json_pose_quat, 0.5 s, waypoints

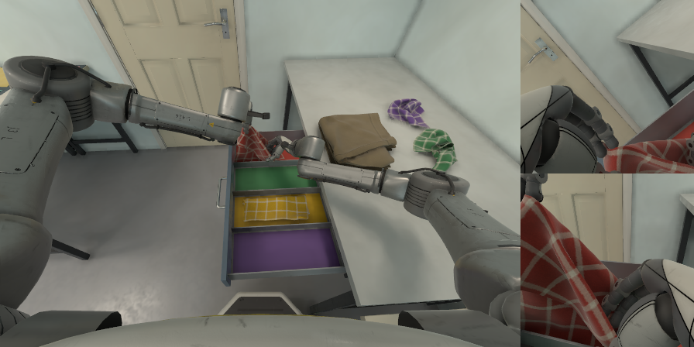R 720 -35 758, 1 62 -79, 100 3 4, 30, tips 15 28 134, 25 74 135, 6 75 135, -12 75 131. L 731 49 903, 17 1 -98, -98 3 -17, 24, tips 15 -30 135, 25 -71 135, 6 -71 135, -11 -71 132. Base. Head 0 52. Camera 132 -1 1375, 62 0 -79, 0 -100 0
{"right": {"position": [0.720, -0.035, 0.758], "rotation": [0.220, -0.654, -0.683, -0.240], "gripper": 0.030, "thumb": [0.015, 0.028, 0.134], "index": [0.025, 0.074, 0.135], "middle": [0.006, 0.075, 0.135], "ring": [-0.012, 0.075, 0.131]}, "left": {"position": [0.731, 0.049, 0.903], "rotation": [0.065, -0.695, 0.714, -0.059], "gripper": 0.024, "thumb": [0.015, -0.030, 0.135], "index": [0.025, -0.071, 0.135], "middle": [0.006, -0.071, 0.135], "ring": [-0.011, -0.071, 0.132]}, "base": [0.000, 0.000, 0.000], "head": [-0.002, 0.900]}

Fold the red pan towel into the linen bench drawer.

{"right": {"gripper": 0.015, "thumb": [0.016, 0.036, 0.134], "index": [0.025, 0.064, 0.135], "middle": [0.006, 0.067, 0.135], "ring": [-0.012, 0.065, 0.131]}, "left": {"thumb": [0.015, -0.030, 0.134], "index": [0.025, -0.070, 0.135], "middle": [0.007, -0.071, 0.135]}, "base": [0.000, 0.000, 0.001]}
